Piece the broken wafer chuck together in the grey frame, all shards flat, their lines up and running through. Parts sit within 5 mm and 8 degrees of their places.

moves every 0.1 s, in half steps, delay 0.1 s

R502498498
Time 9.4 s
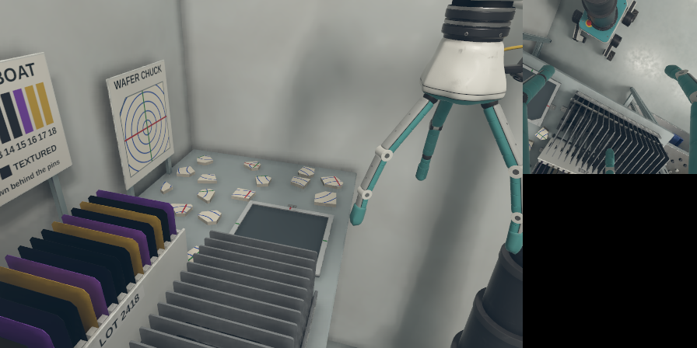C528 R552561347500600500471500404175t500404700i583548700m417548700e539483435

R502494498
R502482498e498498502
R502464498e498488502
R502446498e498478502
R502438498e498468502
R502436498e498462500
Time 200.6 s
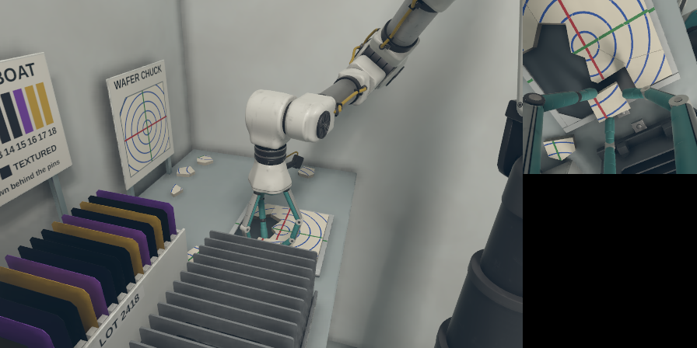C528 R504623406500600500526500403044t500472698i523514699m474515699e568539469

Rt500512498i484491495m518488494
R502498498
hold
hold
R500504500
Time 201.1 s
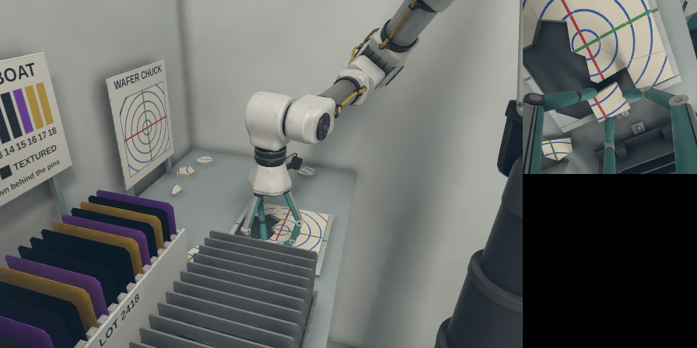C528 R504624406500600500528500404044t500471699i523514699m474514699e568539469

R500510502500502500500
R500516502
R500514500500504500500
R502510498
hold
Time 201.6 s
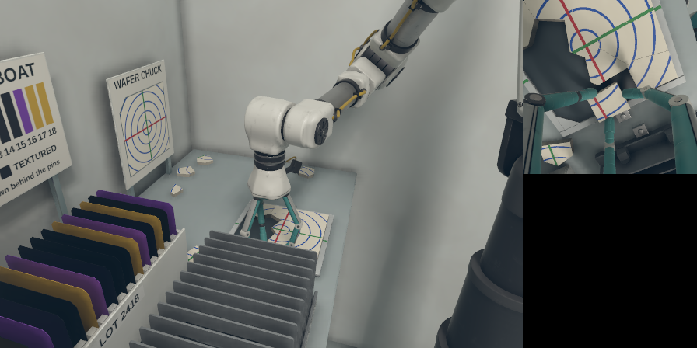C528 R504627406500600500527500404044t500471699i523514699m474514699e568540468

R502500498
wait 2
Rt500507499i492495498m509494498
Rt500501500i499500500m500500501
Rt500499500i501501500m499500500
Rt500499500i501501500m499501500
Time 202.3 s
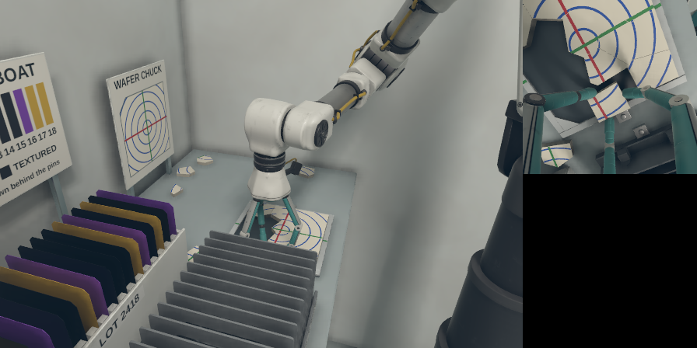C528 R504627406500600500526500403046t500470699i524515699m473515700e568540468

Rt500498500i502501500m499501500
Rt500497500i502501500m498501500
Rt500496500i505502500m496502500
Rm498501500
Rt500498500m499501500
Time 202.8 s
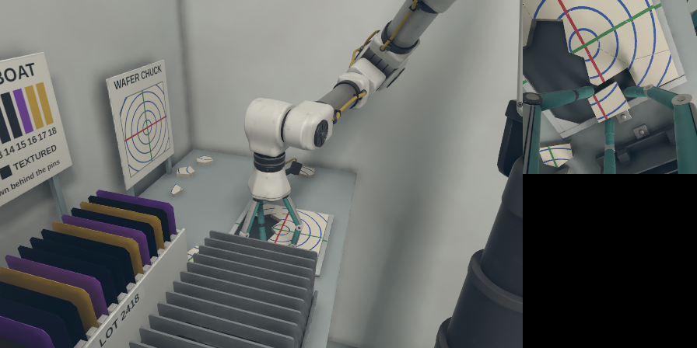C528 R504627406500600500526500403055t500466699i528517699m469517700e568540468

hold
R502490498i501501500
R502478498
R500472500500488498500
R498478502499464494500
R496486503498444490500
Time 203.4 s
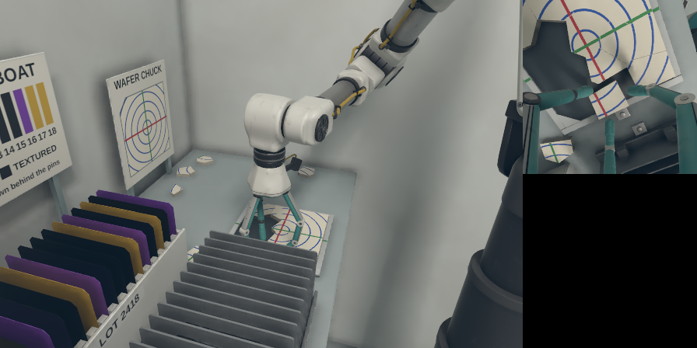C528 R504624406501600500529500404058t500465699i531518699m469518700e568539469

R494490503498432486500
R496494503495426485500
R494494503495426485500e453476508
R494494503495424485500
R492494501497424484500
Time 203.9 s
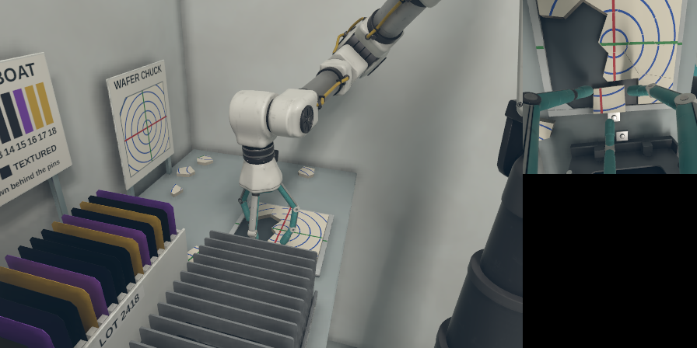C528 R503623407510600501569494428058t500465699i531518699m469518700e558534472

R494504501498436486500
R496520501
R502526500
R508520499
R514508500
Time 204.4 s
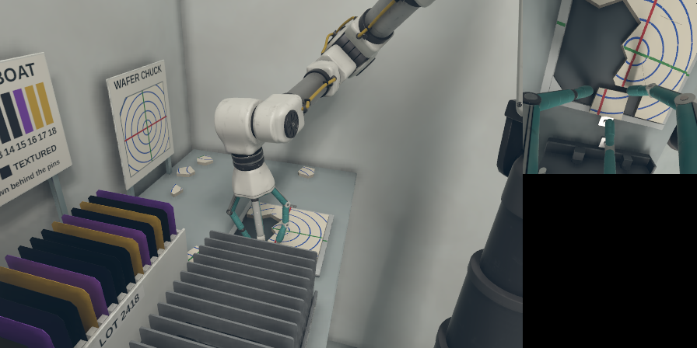C528 R502626408516599504588487454058t500465699i531518699m469518700e552534470

R522502500
R529498501
R533498503
R533498503500498500500
R529498503
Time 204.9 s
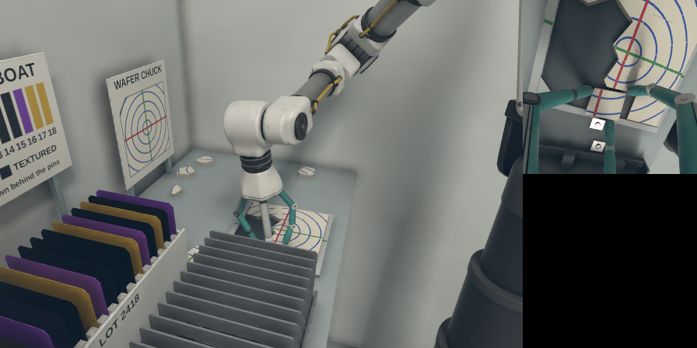C528 R506626408516599503588487454058t500464699i531518699m469518700e554533471

R525498502
R518498499
R514498498
R508498499
hold
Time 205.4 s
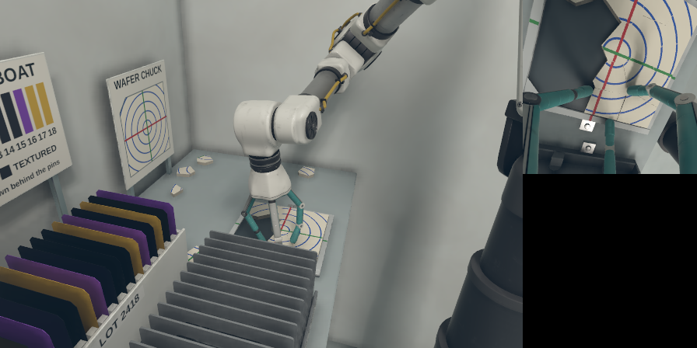C528 R510627409516599504588487455058t500464699i531518699m469518700e555531473

hold
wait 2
R502486500
R502468498
R500438498e495472517
R497412496e490460524
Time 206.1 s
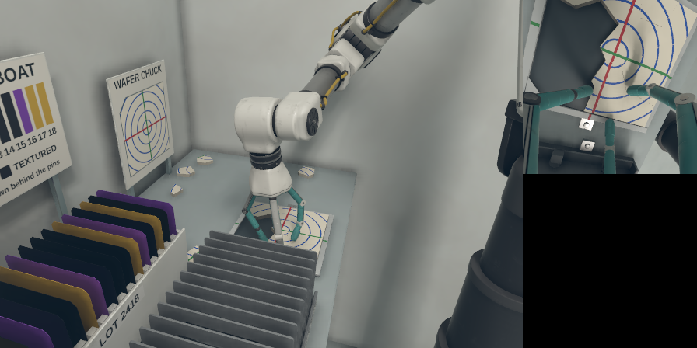C528 R510624409516599504588487455058t500464699i531518699m469518700e555530474

R495394497e484450529
R495386497e478444528
R496394499e482446527
R498408498
R500432498
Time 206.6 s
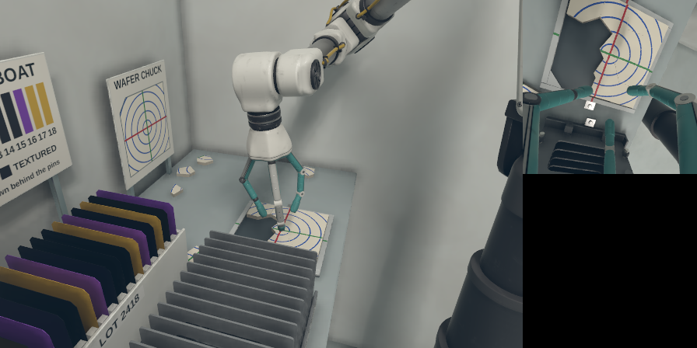C528 R509604409516599503588487455058t500464699i531518699m469518700e552522478

R499452496
R500472498
hold
hold
hold
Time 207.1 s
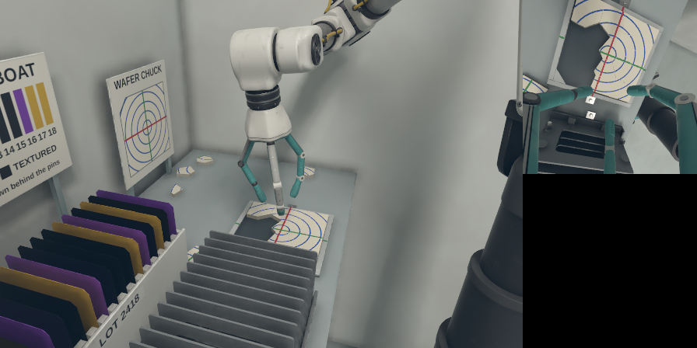C528 R509597409516599504588487455058t500464699i531518699m469518700e550518480

hold
Rt500493500i506503500m491505501
hold
Rm491505501
Rm491505500
Rm491505500
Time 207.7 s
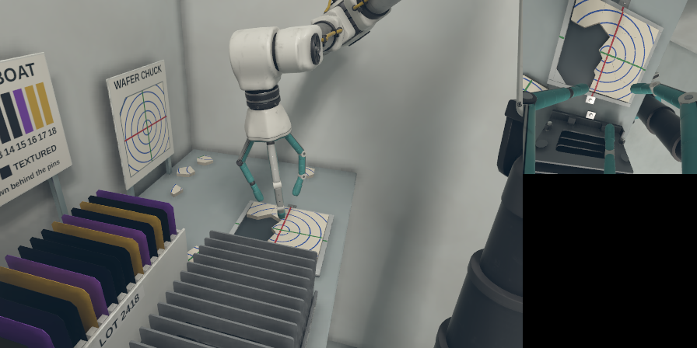C528 R509597409516599504588487455075t500458699i536521699m459523701e550518480

Rm491505500
Rm491505499
Rm491505499
Rm491505499
Rm491505499
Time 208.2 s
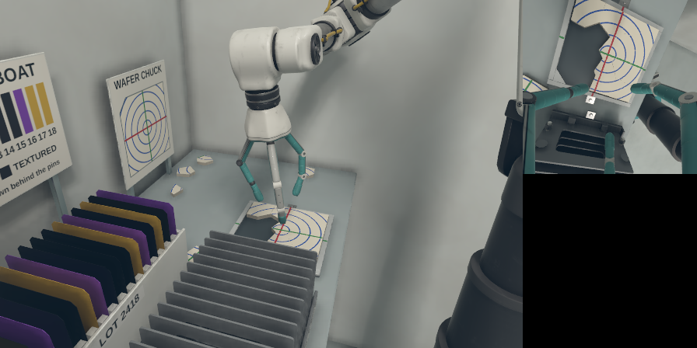C528 R509597409516599504588487455086t500458699i536521699m444532700e550518480

Rm491506499
Rm491506498
Rm491505498
Rm491505498
R502498500500502500500m479512493
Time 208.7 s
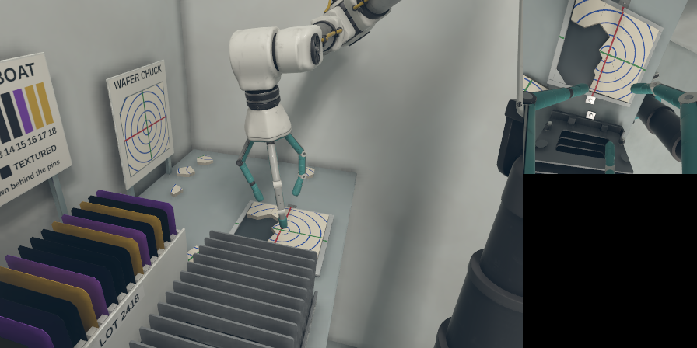C528 R509597409516599504588487455097t500458699i536521699m430541698e550518480

R496500513500508500500m479512492
R489504530502520500500m483510493
R474512563504540497500m490506496
R462518591507558495500m493504498
R451522613509574494500m494504498e513428532
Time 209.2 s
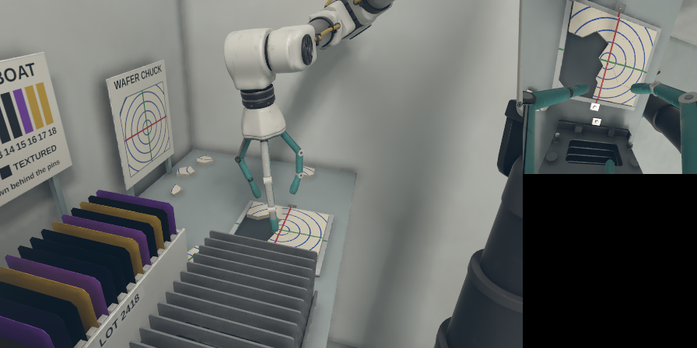C528 R506598414518598502581487444117t500458699i536521699m404555689e551514482

R447524624511580492500m494504498e510436527
R446524628513584492500m494504498e507450519
R446524630513584492500m494503497e504468512
R446524630515584492500m493503497e501488504
R446524630516584489500m493503497
